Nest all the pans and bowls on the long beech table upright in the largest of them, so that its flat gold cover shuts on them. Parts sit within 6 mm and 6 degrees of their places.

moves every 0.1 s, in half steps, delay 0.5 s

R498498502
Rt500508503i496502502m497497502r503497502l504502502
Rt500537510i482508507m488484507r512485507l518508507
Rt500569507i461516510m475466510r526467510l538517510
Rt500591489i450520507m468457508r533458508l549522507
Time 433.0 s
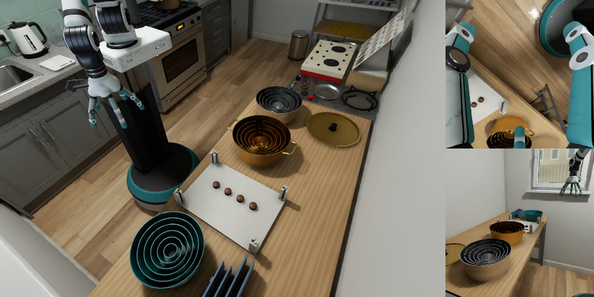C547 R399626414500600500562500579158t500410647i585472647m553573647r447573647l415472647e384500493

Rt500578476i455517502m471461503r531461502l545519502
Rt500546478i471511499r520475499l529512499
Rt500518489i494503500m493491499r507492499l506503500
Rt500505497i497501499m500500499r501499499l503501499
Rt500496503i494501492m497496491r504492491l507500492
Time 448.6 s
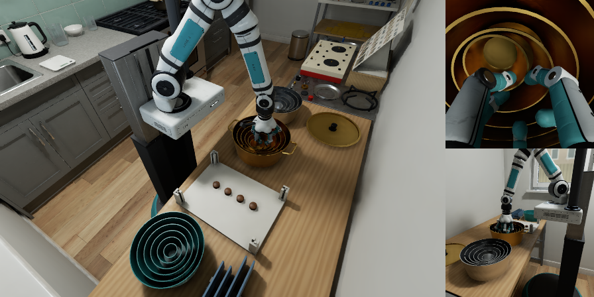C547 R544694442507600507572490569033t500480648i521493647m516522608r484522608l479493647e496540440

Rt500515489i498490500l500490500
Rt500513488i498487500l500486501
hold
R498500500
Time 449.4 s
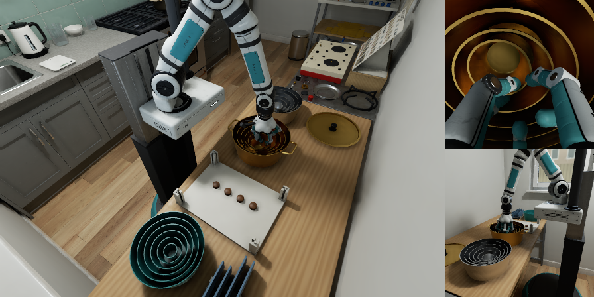C547 R544694442507600507572491569028t500488646i522495646m516522608r484522608l477495646e496540440

R500460502
R501452504
R503454505
R502462502
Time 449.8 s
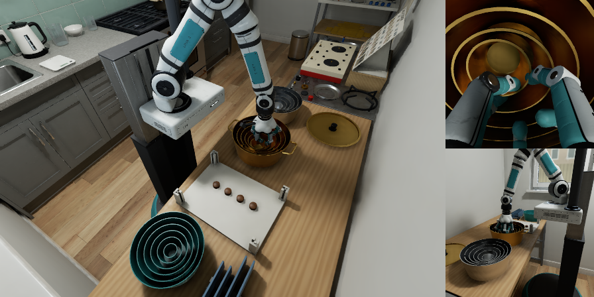C547 R544694442507600507572490569028t500488645i523494647m516522608r484522608l476493647e496540440

R500476500
hold
hold
hold
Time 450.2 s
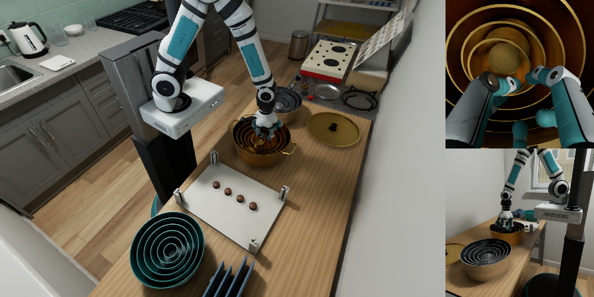C547 R544686443507600507572490569028t500488645i523494647m516522608r484522608l476493647e490536441

R498476500
R500452500
R513430496
R532424491
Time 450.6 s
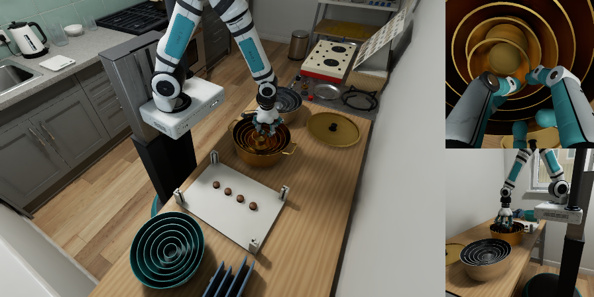C547 R545682443507600507572490569028t500488645i523494647m516522608r484522608l476493647e485534441

R559442483498500502500
R585468475497500506500
R597488473497500508500
R600496471495500505500
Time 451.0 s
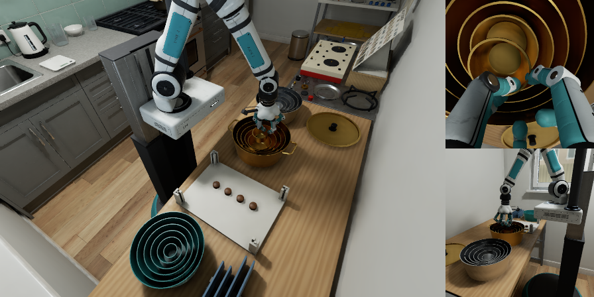C547 R545676443507600507572490569028t500488645i523494647m516522608r484522608l476493647e481532442

R599498473495500503500
R597498473496500501500
R597498473495500503500
R597498473
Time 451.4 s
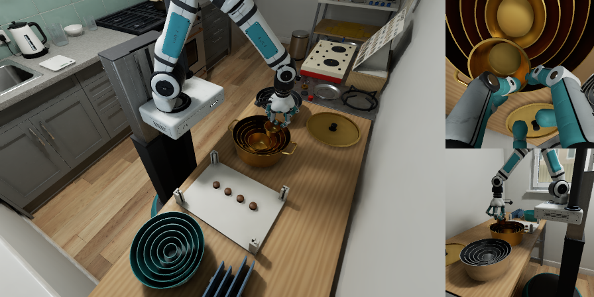C547 R560665439505600505572493569028t500488645i523494647m516522608r484522608l476493647e481532441

R599498473497500504500
R597498473495500503500
R593502474495500503500
R589508475495500503500
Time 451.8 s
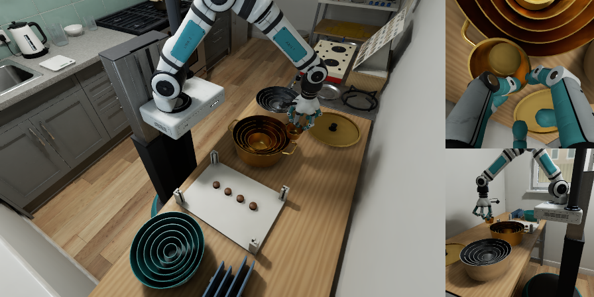C547 R582665433501600502572498569028t500488645i523494647m516522608r484522608l476493647e497541439

R574532479
R557562485
R532586491498500498500
R511596496
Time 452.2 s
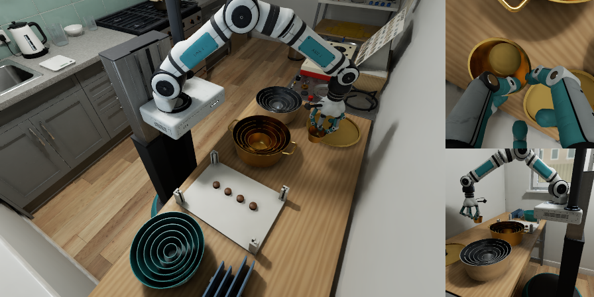C547 R604665428497600499572503569028t500488645i523494647m516522608r484522608l475493647e512555437

R500588500
R496572501
R496552499
R496536499
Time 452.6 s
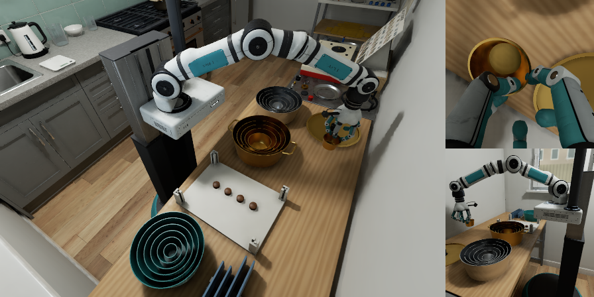C547 R619675424495600498572505569028t500488645i523494647m516522608r484522608l475493647e525575435

R498524500
R498518502
R496510501
R496502499
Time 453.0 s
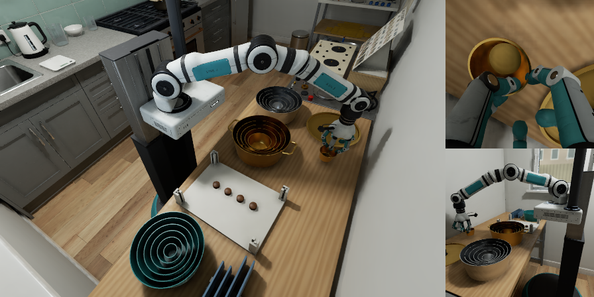C547 R619694423495600497572505569028t500488645i523494647m516522608r484522608l475493647e530587435

hold
hold
Rt500496501i507498500l495498500
Rt500489498i508498499l491497499
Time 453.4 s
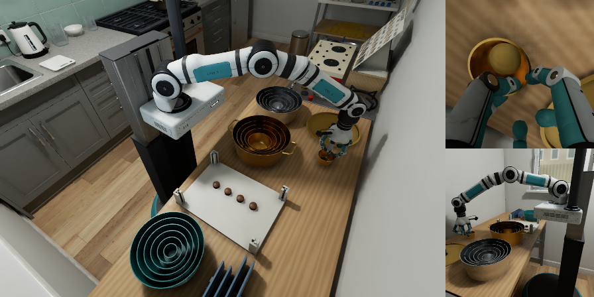C547 R620699424495600497572505569028t500488645i523494647m516522608r484522608l475493647e531591435

Rt500489498i508497499l492497499
Rt500488498i508497499l492497499
Rt500490501i504498500l498499500
Rt500495503i501499501l501500501
Ri498499501l503500501
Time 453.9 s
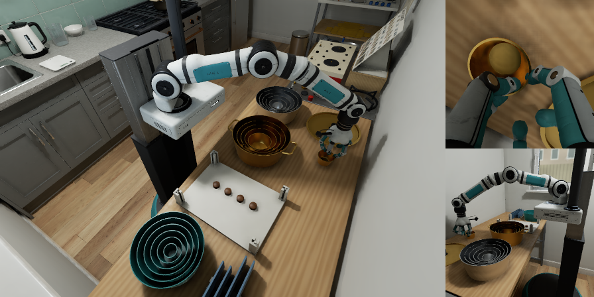C547 R620700423496600497572505569028t500487645i524494647m516522608r484522608l475493647e531591435

hold
Rt500500501
Ri499500500
hold
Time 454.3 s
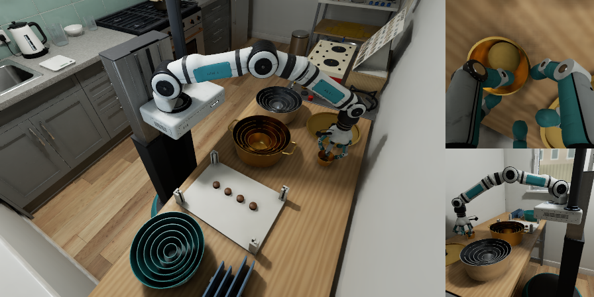C547 R620699423496600497572505569038t500473643i533491646m516522608r484522608l466490646e531591435

hold
R498466500
R498432500
R496404501
R493396507
R483402532
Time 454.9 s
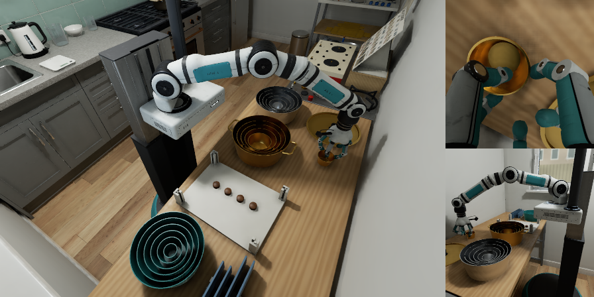C547 R620699423496600497572505569039t500471646i531490647m516522608r484522608l469490647e531591435

R473422558
R463454583
R457480596502500500500
R454496600502500498500
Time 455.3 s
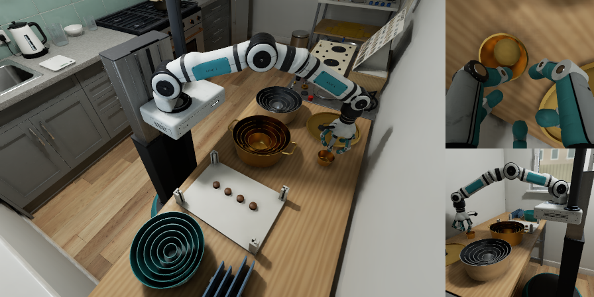C547 R620688423496600497572505569039t500471647i531490647m516522608r484522608l469490647e529584435

R454498600
R454498602
R454496602
R456496602502500498500
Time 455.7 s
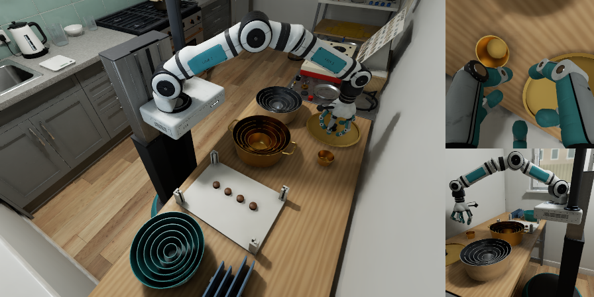C547 R615671435496600497572505569039t500471647i531490647m516522608r484522608l469490647e522569440

R456498602
R454498602502500498500
R454498602
R454498600
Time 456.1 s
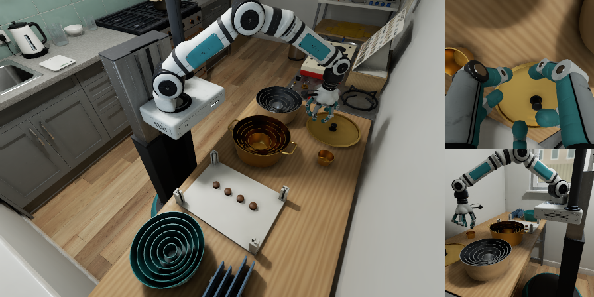C547 R605671457497600498572504569039t500471647i531490647m516522608r484522608l469490647e517560450

R454496600502500498500
R454496602
R456500600
R462512587
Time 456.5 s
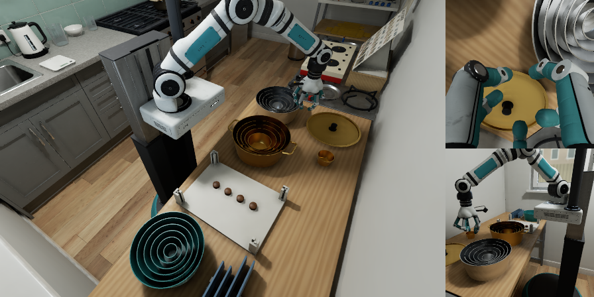C547 R596671479498600499572502569039t500471647i531490647m516522608r484522608l469490647e511556459

R469524568502500498500
R480530539
R492528515
R498516502
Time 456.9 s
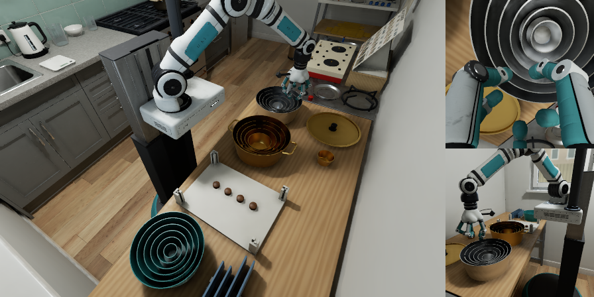C547 R586671501499600499572501569039t500471647i531490647m516522608r484522608l469490647e506553469

R498504500
hold
hold
Ri492503501l509503500
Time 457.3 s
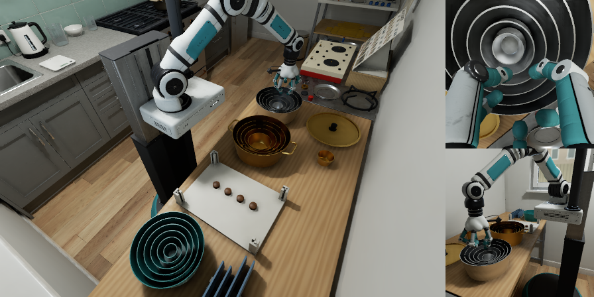C547 R580676516500600500572500569039t500471647i531490647m516522608r484522608l469490647e505555476

Rl508502501
Ri492503501l508502501
Ri491503499l509503499
hold
hold
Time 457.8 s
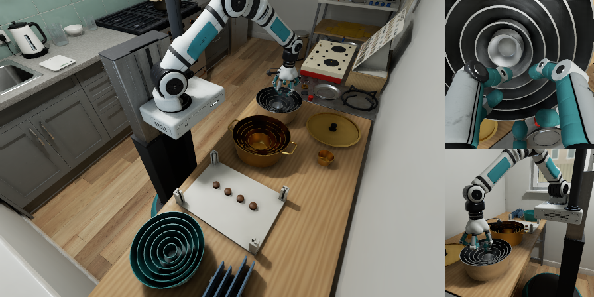C547 R580678517500600500572500569039t500471647i531490647m516522608r484522608l469490647e506557476

hold
hold
hold
R496510497505500495500
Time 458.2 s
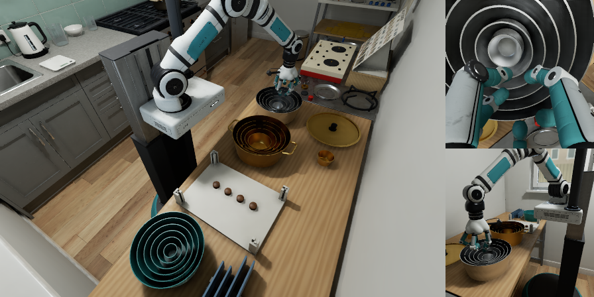C547 R580678517500600500572500569039t500471647i521493648m516522608r484522608l479493647e506557476

R497524495510500489500
R495538493515500484500
R495544493517502480500
R495540493517502480500
R497532493515500484500
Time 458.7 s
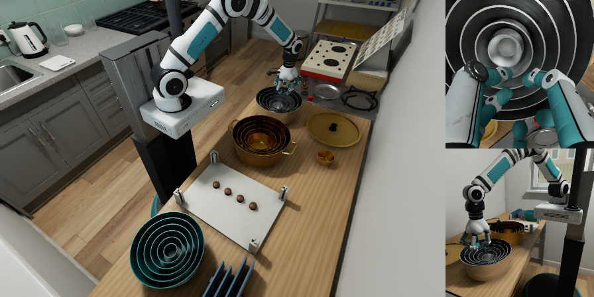C547 R580678517501600501572499569039t500471647i518494647m516522608r484522608l483494646e506557476

R497524495
R496520497503500496500
R496516499
R496514497
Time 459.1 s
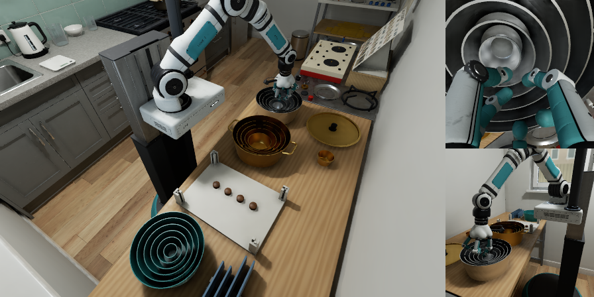C547 R579687516512599512572483567039t500471647i518494647m516522608r484522608l483495646e505555475

R494512497
R493510495
R491506495497500504500
R489502492493500509500l497499502
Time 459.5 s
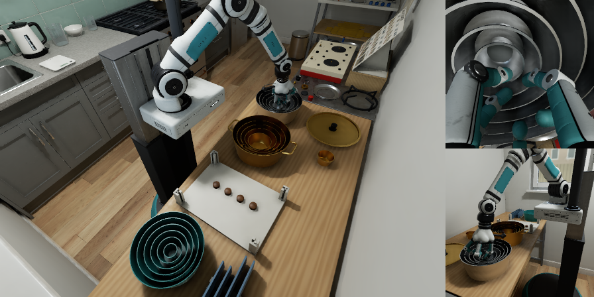C547 R580692516518597517571475566039t500471647i518494647m516522608r484522608l483495646e506556474

R489500490490500511500i502499501l497499502
R487500490490500511500i501500500l499499501
R487498490490500511500
R489498490493500509500l501500499
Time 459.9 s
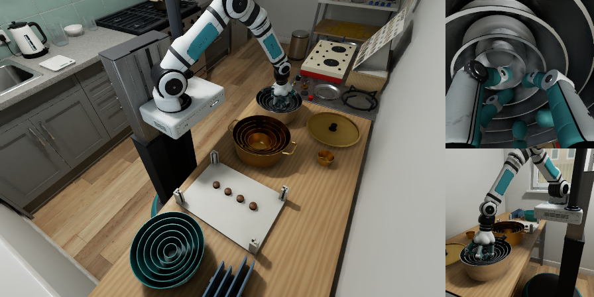C547 R579695515518597516571476567039t500471647i516495646m516522608r484522608l484495646e507557474

R493498493495500503500
R496498497
hold
hold
